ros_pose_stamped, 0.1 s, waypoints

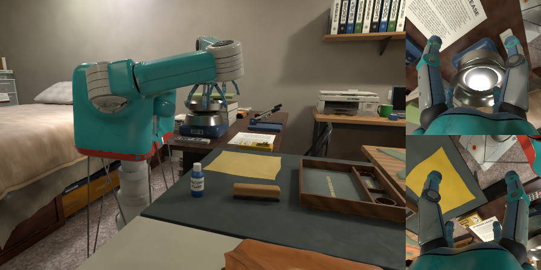R 284 52 987, 0 -1 -100, 0 100 -1, 126, tips 0 -73 123, 72 0 123, 0 72 123, -72 0 123. L 336 423 1008, 1 4 -100, -1 -100 -4, 126, tips 0 73 123, 73 0 123, 0 -73 123, -73 0 123. Base. Camera 388 -909 1095, -12 97 -23, 99 12 0
right_pose: {position: {x: 0.2835, y: 0.0516, z: 0.9873}, orientation: {x: 0.001, y: 1.000, z: -0.003, w: 0.001}}
right_gripper: {position: 0.1261}
right_thumb: {thumb_x: 0.0000, thumb_y: -0.0726, thumb_z: 0.1232}
right_index: {index_x: 0.0725, index_y: 0.0000, index_z: 0.1232}
right_middle: {middle_x: 0.0000, middle_y: 0.0724, middle_z: 0.1233}
right_ring: {ring_x: -0.0724, ring_y: 0.0000, ring_z: 0.1233}
left_pose: {position: {x: 0.3359, y: 0.4228, z: 1.0080}, orientation: {x: -1.000, y: 0.005, z: -0.007, w: 0.018}}
left_gripper: {position: 0.1261}
left_thumb: {thumb_x: 0.0000, thumb_y: 0.0727, thumb_z: 0.1231}
left_index: {index_x: 0.0728, index_y: 0.0000, index_z: 0.1231}
left_middle: {middle_x: 0.0000, middle_y: -0.0727, middle_z: 0.1231}
left_ring: {ring_x: -0.0727, ring_y: 0.0000, ring_z: 0.1231}
base: {forward: 0.0000, left: 0.0000, turn_left: 0.000}

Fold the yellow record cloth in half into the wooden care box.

right_pose: {position: {x: 0.2827, y: 0.0523, z: 0.9879}, orientation: {x: 0.001, y: 1.000, z: -0.003, w: 0.002}}
right_thumb: {thumb_x: 0.0000, thumb_y: -0.0725, thumb_z: 0.1232}
right_index: {index_x: 0.0723, index_y: 0.0000, index_z: 0.1233}
right_middle: {middle_x: 0.0000, middle_y: 0.0723, middle_z: 0.1233}
right_ring: {ring_x: -0.0723, ring_y: 0.0000, ring_z: 0.1233}
left_pose: {position: {x: 0.3344, y: 0.4240, z: 1.0082}, orientation: {x: -1.000, y: 0.001, z: -0.002, w: 0.016}}
base: {forward: 0.0061, left: 0.0052, turn_left: -0.138}
